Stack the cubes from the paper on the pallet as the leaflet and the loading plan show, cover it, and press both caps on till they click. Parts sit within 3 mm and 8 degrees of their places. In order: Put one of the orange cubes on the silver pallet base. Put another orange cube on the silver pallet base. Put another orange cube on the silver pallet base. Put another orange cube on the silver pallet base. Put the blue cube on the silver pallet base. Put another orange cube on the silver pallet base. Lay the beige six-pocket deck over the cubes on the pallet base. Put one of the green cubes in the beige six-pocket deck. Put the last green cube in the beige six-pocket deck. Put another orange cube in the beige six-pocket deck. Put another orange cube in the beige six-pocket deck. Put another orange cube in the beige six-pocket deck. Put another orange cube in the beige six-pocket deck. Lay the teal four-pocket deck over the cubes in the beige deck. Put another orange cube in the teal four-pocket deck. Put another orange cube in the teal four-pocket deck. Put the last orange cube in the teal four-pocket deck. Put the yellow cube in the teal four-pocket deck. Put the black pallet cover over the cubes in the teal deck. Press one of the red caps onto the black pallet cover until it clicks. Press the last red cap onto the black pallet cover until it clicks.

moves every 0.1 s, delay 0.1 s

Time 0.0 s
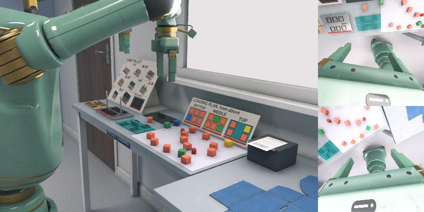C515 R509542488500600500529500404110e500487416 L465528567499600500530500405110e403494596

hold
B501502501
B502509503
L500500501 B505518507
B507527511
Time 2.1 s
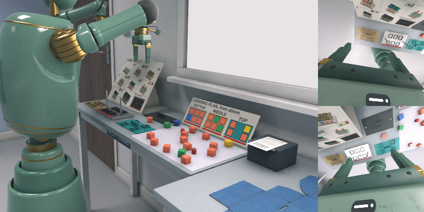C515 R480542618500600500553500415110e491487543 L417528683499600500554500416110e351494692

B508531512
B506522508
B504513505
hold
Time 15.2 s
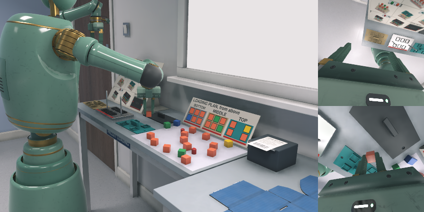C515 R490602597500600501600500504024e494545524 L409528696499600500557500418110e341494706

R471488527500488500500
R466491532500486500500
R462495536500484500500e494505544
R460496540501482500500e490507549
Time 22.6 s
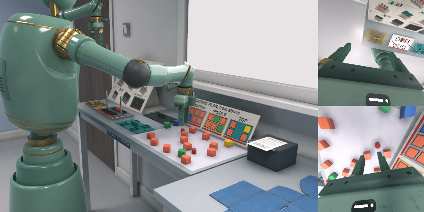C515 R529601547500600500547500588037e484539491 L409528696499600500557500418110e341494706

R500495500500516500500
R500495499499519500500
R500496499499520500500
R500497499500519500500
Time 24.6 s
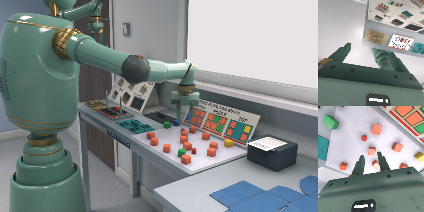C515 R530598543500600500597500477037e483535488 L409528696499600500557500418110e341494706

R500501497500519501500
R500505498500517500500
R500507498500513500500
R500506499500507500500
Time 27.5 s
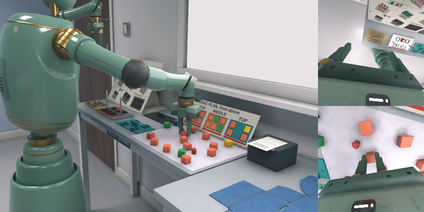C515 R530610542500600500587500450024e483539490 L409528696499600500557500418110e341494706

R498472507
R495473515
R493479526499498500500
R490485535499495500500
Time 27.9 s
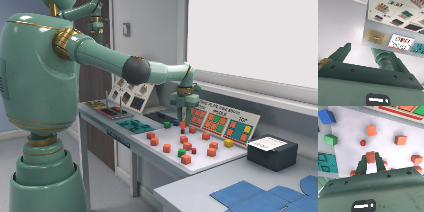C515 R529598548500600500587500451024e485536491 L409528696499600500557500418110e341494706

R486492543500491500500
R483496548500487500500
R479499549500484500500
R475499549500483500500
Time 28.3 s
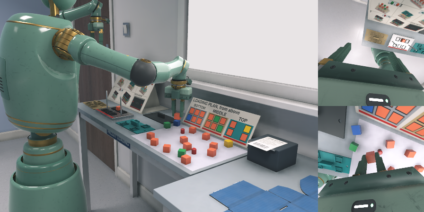C515 R523596565500600500593500464024e489539500 L409528696499600500557500418110e341494706

R472499546501482500500
R469499545501482500500
R466500543500482500500
R465499542500482500500
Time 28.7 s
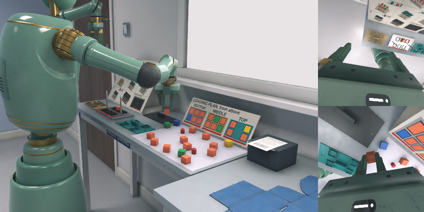C515 R509596587500600500600500492024e493544517 L409528696499600500557500418110e341494706

R464499541500482500500
R463499540501482500500
R462500539501482500500
R461500538500482500500
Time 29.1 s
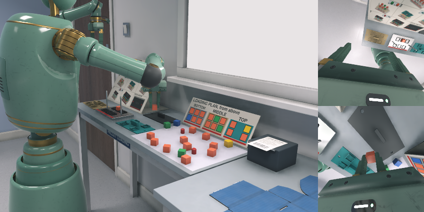C515 R494597604500600500598500518024e494546532 L409528696499600500557500418110e341494706

R459499536500482500500
R457499534500482501500e493507539
R455499530501482501500e491508537
R453500527501483500500e489506536
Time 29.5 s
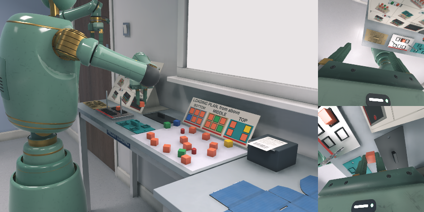C515 R476597618500600500590501544024e491549549 L409528696499600500557500418110e341494706

R453500523501487500500e488504533
R456500519500491500500e488503531
R465502514500495500500e489504525
R475504510
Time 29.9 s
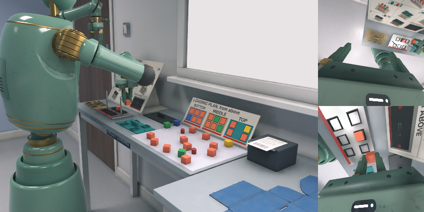C515 R459597626500600500583500556024e487550559 L409528696499600500557500418110e341494706

R487503505500499501500
hold
hold
hold
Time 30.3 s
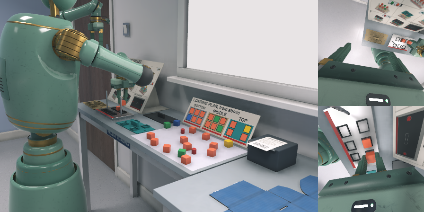C515 R455598628499600500582501557024e485551563 L409528696499600500557500418110e341495706

hold
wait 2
R501500493
R502500487500501499500
R502500489
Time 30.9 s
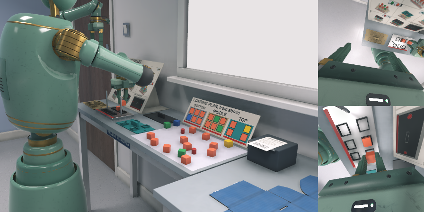C515 R455598627500600500582500557024e485551563 L409528696499600500557500418110e341495706

R501499496500500500500
hold
hold
hold
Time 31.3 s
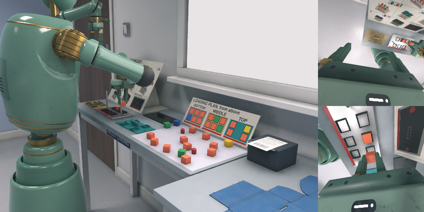C515 R455598625500600500582500557024e486551560 L409528696499600500557500418110e341495706

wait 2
R500507499
R500514499
R499516499
R499514500
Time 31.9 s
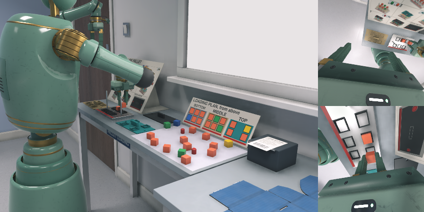C515 R456602625500600500582500557024e485554559 L409528696499600500557500418110e341495706

R500511500
R500509500
R500507500
R499505500
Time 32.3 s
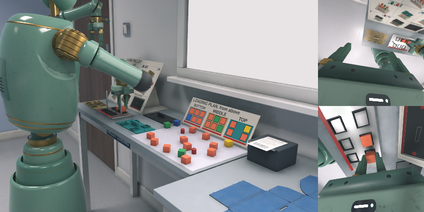C515 R456606625500600500582500557024e484556559 L409528696499600500557500418110e341495706

R500503500
hold
hold
R500500499500500500515
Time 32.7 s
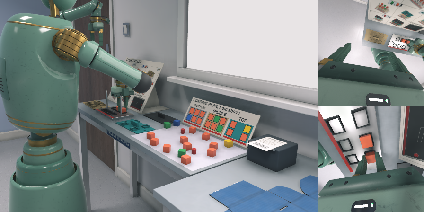C515 R455608625500600500582500557024e483557559 L409528696499600500557500418110e341495706

R500500499500500500507
hold
hold
hold
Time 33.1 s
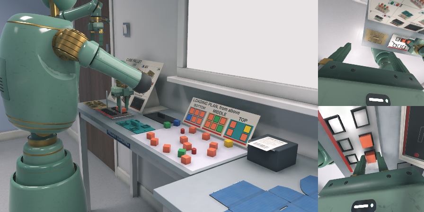C515 R455608625500600500582500557031e483557558 L409528696499600500557500418110e341495706

hold
R500494500
R501484500e504492502
R508478498e507488499
R518480495
R531486491500499500506
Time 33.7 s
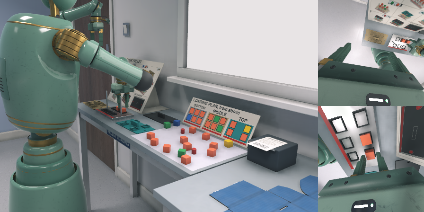C515 R457602624500600500582500557031e485554559 L409528696499600500557500418110e341494706

R543492488500498500500
R549496486500497500500
R547498484500496500500
R544499479500496500500
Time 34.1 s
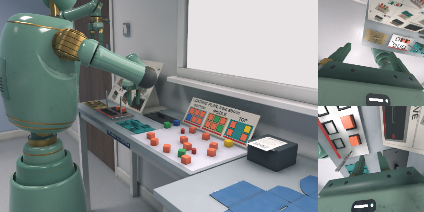C515 R476598619500600500580500560037e490551548 L409528696499600500557500418110e341495706

R540500473500495499500e504501470
R537500466500495499500e503502465
R533500461500495500500e502500461
R529500456500495500500e501498457
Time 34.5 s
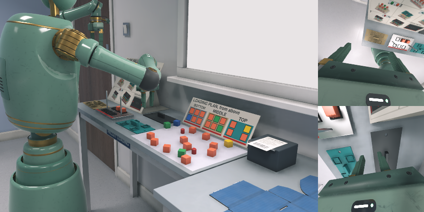C515 R491598609500600500576500565037e492551537 L409528696499600500557500418110e341495706

R526500451500495500500e498496453
R522500447500495500500e495494451
R517499445500495500500e492492450
R510500446499495500500
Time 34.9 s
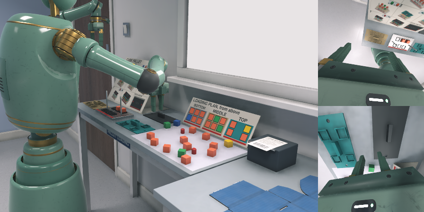C515 R502598589500600501571500570037e491549518 L409528696499600500557500418110e341494706

R502500448499495500500
R495500450500495500500
R488500450500495500500
R482501451500496500500
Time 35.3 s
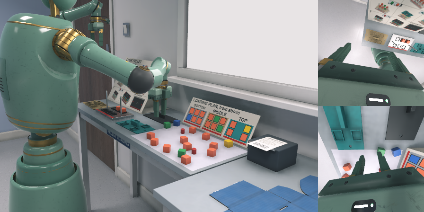C515 R504598567500600500566500575037e486544497 L409528696499600500557500418110e341495706

R479502453500497500500
R480504460
R485506470499499501500
R491506482
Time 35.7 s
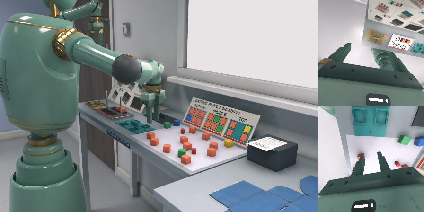C515 R496599546501600500562499579037e475530477 L409528696499600500557500418110e341495706

R496503493500500501500
hold
hold
R500500500
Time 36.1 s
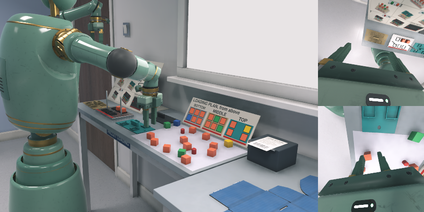C515 R494601543500600500562500579037e474528476 L409528696499600500557500418110e341495706

hold
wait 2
R500497493500502500500
R501496486500503500500
R501499486
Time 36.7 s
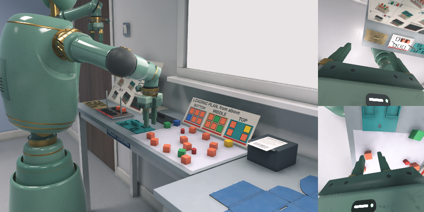C515 R494600540500600500563500577037e473525474 L409528696499600500557500418110e341495706

R501503490500501500500
R501503494
hold
hold
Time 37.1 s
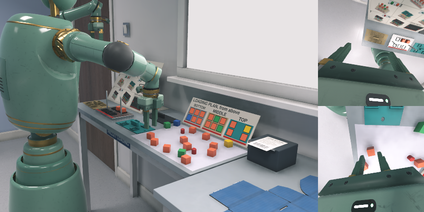C515 R495601538500600500564500577037e472523473 L409528696499600500557500418110e341495706

hold
hold
R499508500
R499517500
R499519500
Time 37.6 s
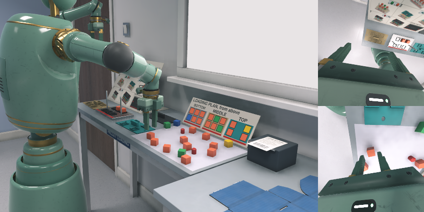C515 R495604538500600500564500577037e472525474 L409528696499600500557500418110e341495706

R500516499
R500512500
R500509499
R500505500
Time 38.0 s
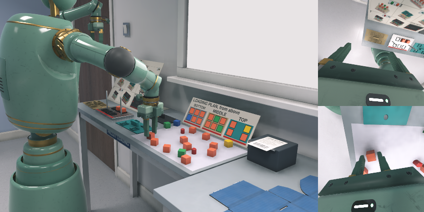C515 R495610538500600500564500577037e473527474 L409528696499600500557500418110e341495706

hold
hold
R499499500500500500481
hold
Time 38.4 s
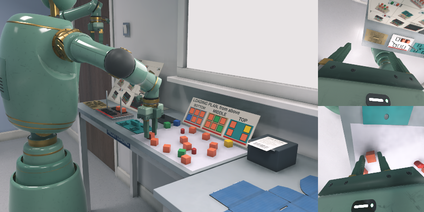C515 R495610538500600500564500577035e473528475 L409528696499600500557500418110e341495706

hold
hold
R500500499500500500492
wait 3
R500488501
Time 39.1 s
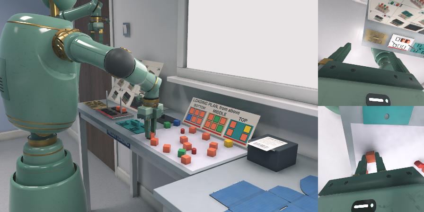C515 R495610537500600500564500577024e473528475 L409528696499600500557500418110e341495706

R500476503
R499471509
R499473518500500500500
R499480530
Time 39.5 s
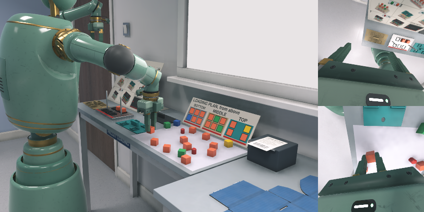C515 R495603539500600500564500577024e473525474 L409528696499600500557500418110e341495706

R499486539500501500500
R497493548500502500500
R495497554500503500500
R491499556500504500500
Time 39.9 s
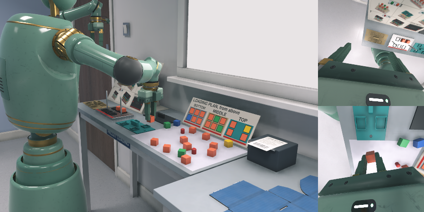C515 R494596555500600500565500576024e480537484 L409528696499600500557500418110e341495706

R488499555500504499500
R484500554500504499500
R481500553500504500500
R478499552500504500500
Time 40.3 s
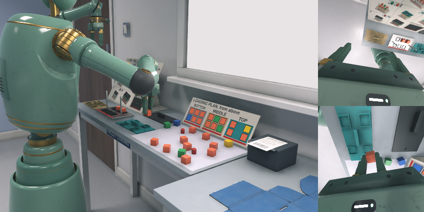C515 R488597581500600499570500571024e490550513 L409528696499600500557500418110e341494706

R476499551501504500500
R475499551501504500500
R474499551501504500500e499505555
R473499550501505500500e494504555
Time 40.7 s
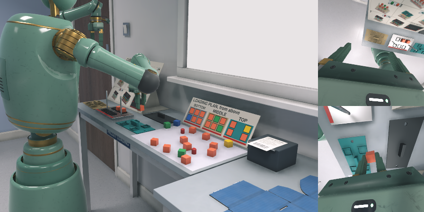C515 R479597600500600499574501567024e492551530 L409528696499600500557500418110e341494706

R471499549501505500500e491502553
R469499547501504500500e488501552
R467500546501504500500e484500550
R463500543501504500500e481499548
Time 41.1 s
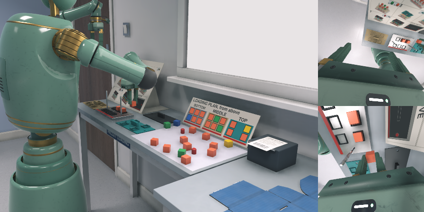C515 R466596623500600499579500562024e486552559 L409528696499600500557500418110e341494706

R461499540501504500500e478499545
R459500537501503500500e475500542
R462501533501503500500e474500537
R468503526
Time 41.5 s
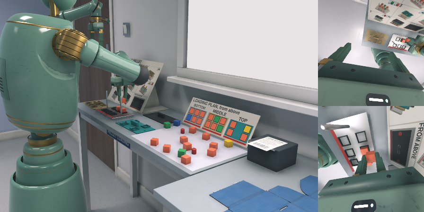C515 R452597638500600499581500558024e479551573 L409528696499600500557500418110e341494706

R476504518
R488503509
R496501503
hold
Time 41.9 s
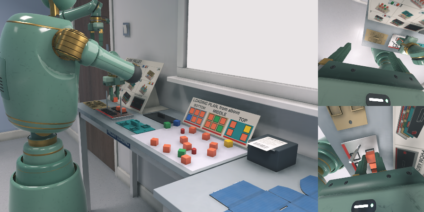C515 R441598647501600500582500557024e471551582 L409528696499600500557500418110e341494706

hold
hold
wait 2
R501506494
R502512490
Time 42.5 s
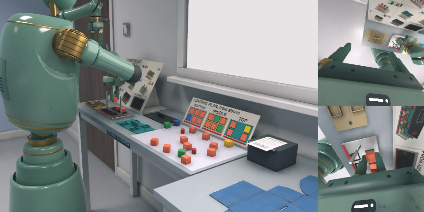C515 R441598647500600500582500557024e472552581 L409528696499600500557500418110e341494706

R502515491
R502514495
R500513498
R500511499
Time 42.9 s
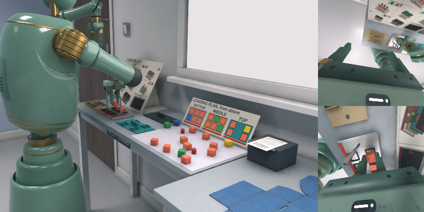C515 R442604644500600500582500557024e472555578 L409528696499600500557500418110e341494706

R500508500
R500506500
hold
R500501500
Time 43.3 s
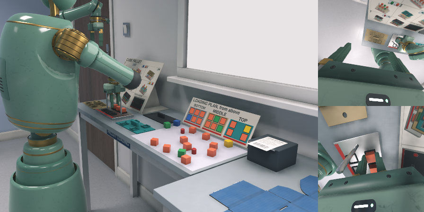C515 R442607643500600500582500557024e471557578 L409528696499600500557500418110e341494706

hold
hold
R500501500500500500515
R500501500500500500507
hold
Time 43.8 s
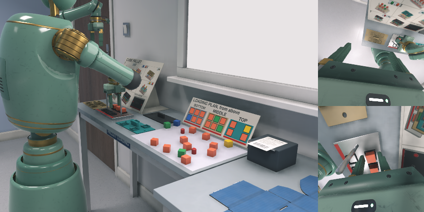C515 R442608644500600500582500557031e471558578 L409528696499600500557500418110e341494706

hold
R500494499
R501484499
R507479494
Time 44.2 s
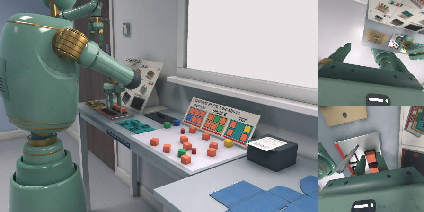C515 R443605643500600500582500557031e472556578 L409528696499600500557500418110e341494706

R516481486e516491488
R528486477500500500506e521495477
R538491470500501500500e525496467
R543494465500502500500e525497460
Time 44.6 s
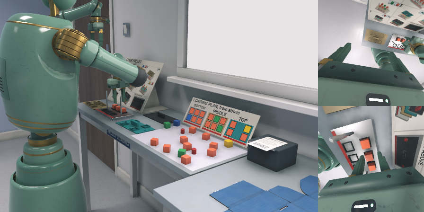C515 R453599635500600501583499556037e480553569 L409528696499600500557500418110e341494706

R545497463499503500500e523498456
R545499462499503500500e519499455
R544501461499503500500
R542500458499503500500
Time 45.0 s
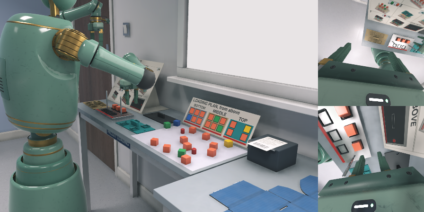C515 R470598621500600501585499553037e487553555 L409528696499600500557500418110e341495706

R539500457500503500500
R537500455500503500500
R535500453499503500500e501498450
R533500451499503500500
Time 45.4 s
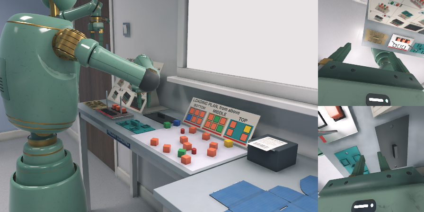C515 R488598601500600500587500549037e492551529 L409528696499600500557500418110e341494706

R530500450500504500500
R529500449500504500500
R528500448500503500500
R527500448499503500500
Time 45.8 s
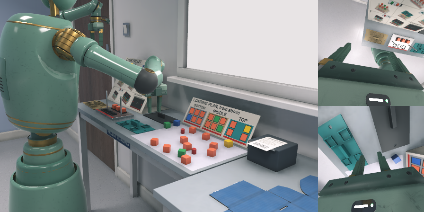C515 R499598582500600501589500545037e490548513 L409528696499600500557500418110e341494706

R527500448499503500500
R527500449500504500500
R527500448500504500500
R527500448500503500500
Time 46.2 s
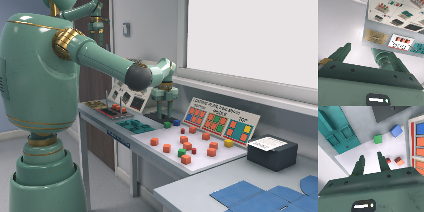C515 R512598557500600500591500540037e484540491 L409528696499600500557500418110e341494706

R528500448500503500500
R527501450500503500500
R525502452
R522504459
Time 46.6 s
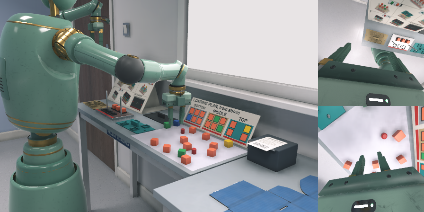C515 R524599536500600500593500537037e478532481 L409528696499600500557500418110e341494706

R517506468
R510505481
R504503492
hold
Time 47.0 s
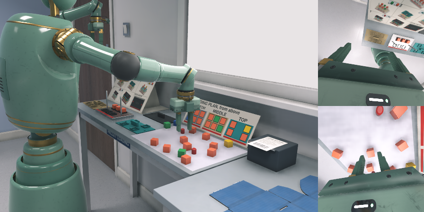C515 R529601527500600500593500537037e477531479 L409528696499600500557500418110e341494706

R499500500500501500500
hold
hold
hold
R499508499500499500500
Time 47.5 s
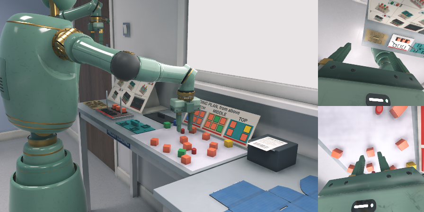C515 R529601527500600500593500537037e477531479 L409528696499600500557500418110e341494706

R498516497
R498520497
R499517499
R500513500
